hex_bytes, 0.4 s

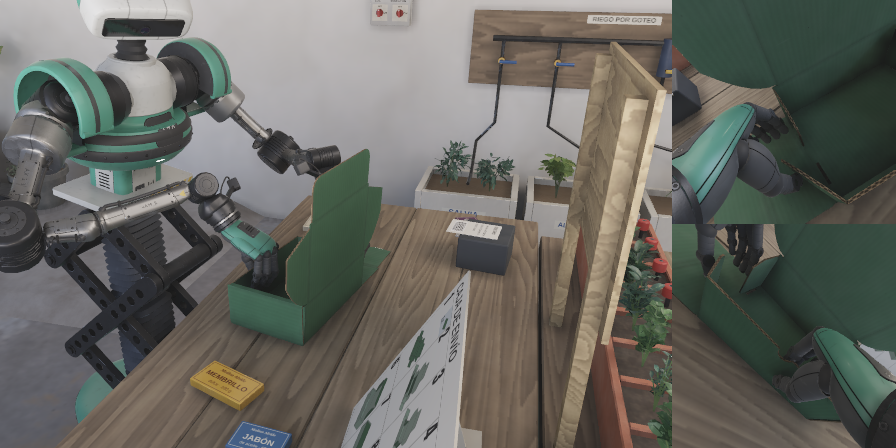R -151 581 1025, 0 100 0, 96 -1 -26, 0, tips 16 40 124, 21 52 126, 6 50 125, -12 46 121, -28 48 110. L -1 581 1141, -25 94 -23, -81 -7 58, 59, tips 14 -9 124, 21 -83 126, 4 -83 125, -13 -84 122, -27 -85 109. Base. Camera 1406, 0 41 91, 100 0 0

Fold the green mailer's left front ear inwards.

800800800800800800FFF80080080080080080080080080080080080080080080095475887687288A5B16CE8087F3803800800800800800800800800800800800800800800800
